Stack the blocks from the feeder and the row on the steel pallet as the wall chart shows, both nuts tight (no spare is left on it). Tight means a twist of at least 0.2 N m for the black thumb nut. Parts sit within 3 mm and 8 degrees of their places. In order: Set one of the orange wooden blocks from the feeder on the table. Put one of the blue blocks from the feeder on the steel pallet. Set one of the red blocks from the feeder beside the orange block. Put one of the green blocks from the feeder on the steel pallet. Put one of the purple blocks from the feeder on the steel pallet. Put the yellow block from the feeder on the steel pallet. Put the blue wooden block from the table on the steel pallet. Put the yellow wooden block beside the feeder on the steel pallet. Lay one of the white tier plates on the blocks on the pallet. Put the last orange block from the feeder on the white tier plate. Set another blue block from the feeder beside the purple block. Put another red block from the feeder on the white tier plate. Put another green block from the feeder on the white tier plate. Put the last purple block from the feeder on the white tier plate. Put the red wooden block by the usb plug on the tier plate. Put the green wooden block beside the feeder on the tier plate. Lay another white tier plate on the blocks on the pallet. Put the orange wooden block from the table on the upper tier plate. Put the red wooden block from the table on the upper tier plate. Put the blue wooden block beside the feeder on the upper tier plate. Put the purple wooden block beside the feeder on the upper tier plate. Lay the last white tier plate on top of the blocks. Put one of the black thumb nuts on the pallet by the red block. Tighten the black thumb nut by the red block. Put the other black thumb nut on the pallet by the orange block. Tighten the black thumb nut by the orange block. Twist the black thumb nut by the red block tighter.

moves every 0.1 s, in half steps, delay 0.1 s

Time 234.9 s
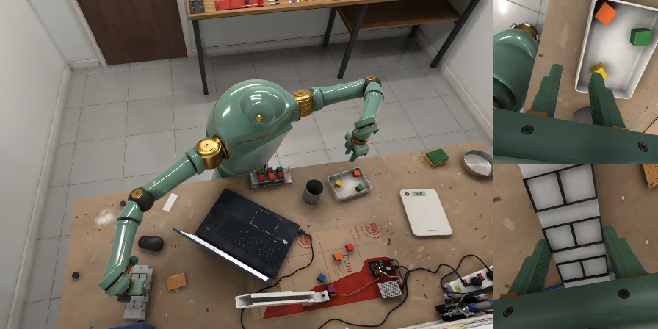C558 R396803299500600500600500499057e402755371 L614786436500600500528500404031e638744503

R500492500
R499472502
R499446502
R499420502
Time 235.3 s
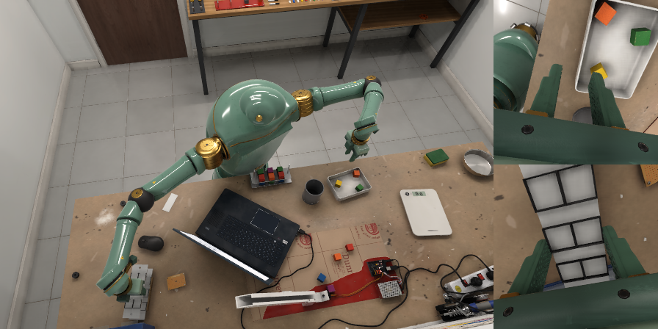C558 R396799299500600500600500499057e402755371 L614786436500600500528500404031e638744503

R502406501
R504406502
R505410503
R508414502502498501500
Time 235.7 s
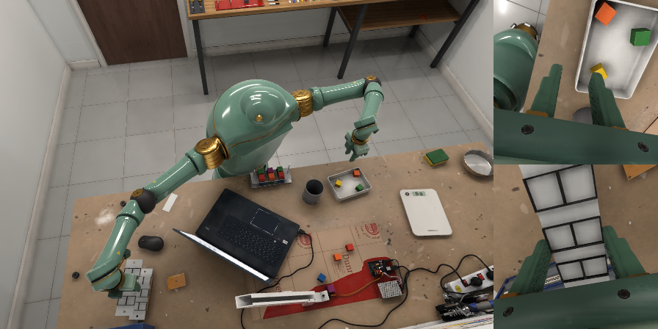C558 R397781300501600500600499499057e406751368 L614786436500600500528500404031e638744503

R511412501502494501500
R525416503499486502500
R553422506499474502500
R578430510500466500500
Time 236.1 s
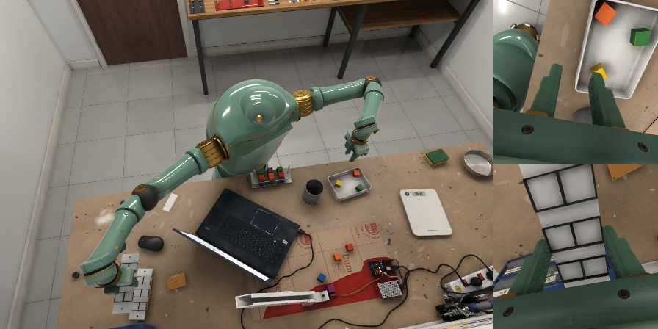C558 R401763300500600500600500507057e411738365 L614786436500600500528500404031e638744503

R594440509500464500500e515456505
R601448508500462500500
R605454509501462498500
R609460514501464498500
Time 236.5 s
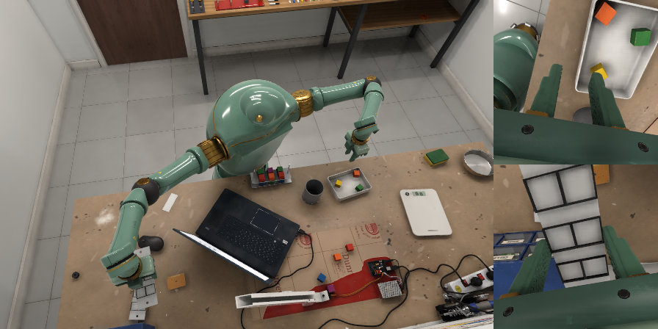C558 R421751302499600500594501533057e414729366 L614786436500600500528500404031e638745503

R610464521501464498500
R607470531501462498500
R608478538501462498500
R604488547501462498500e509488500
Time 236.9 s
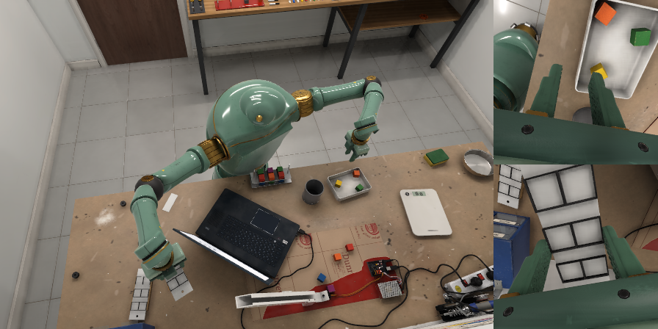C558 R443744307499600500582501557057e419724365 L614786436500600500528500404031e638744503

R602496560501462498500
R594502571501464498500
R585508580501464498500
R575514586501462498500
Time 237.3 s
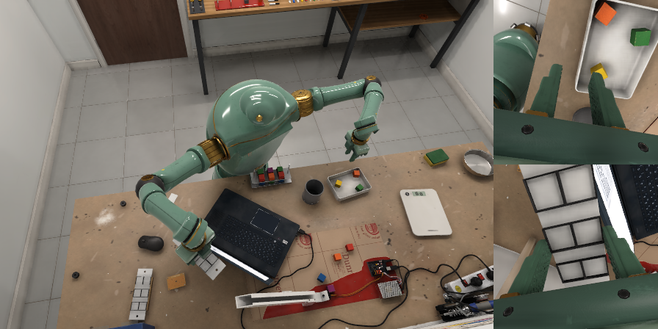C558 R464743320499600499564501577057e420723365 L614786436500600500528500404031e638744503

R567520591503462499500
R559526594504464497500
R551532599504464497500
R547538599503464499500
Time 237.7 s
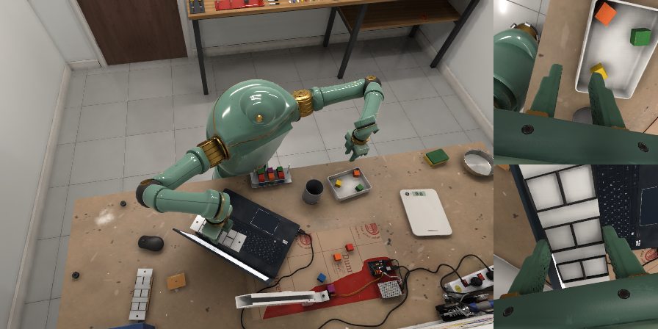C558 R477748339499600499541501591057e419727363 L614786436500600500528500404031e638744503

R548544597503462499500
R547550595501462498500
R540554587501466498500
R529556572504470497500
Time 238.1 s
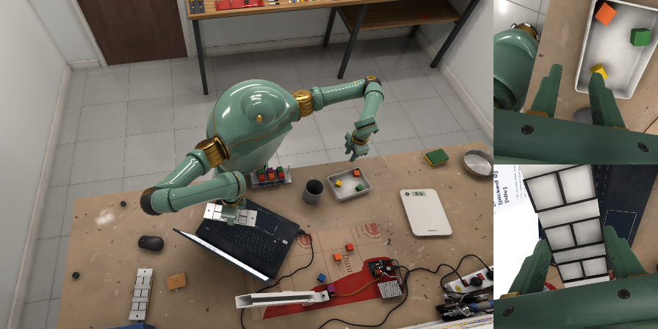C558 R487758359499600499515501599057e421733359 L614786436500600500528500404031e638744503

R517552546504478497500
R509540522503486499500
R505520509
R500504504501498498500
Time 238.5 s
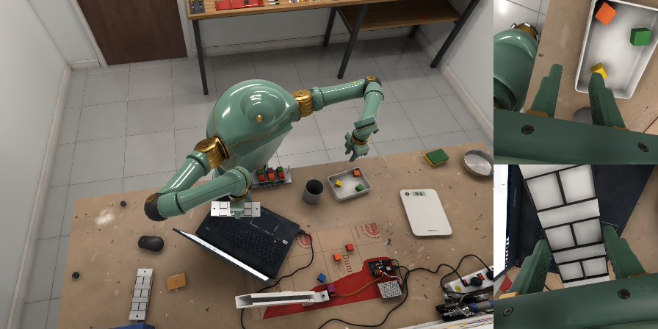C558 R490768367499600500501500600057e424738356 L614786436500600500528500404031e638744503

R499500502
hold
hold
B500502497
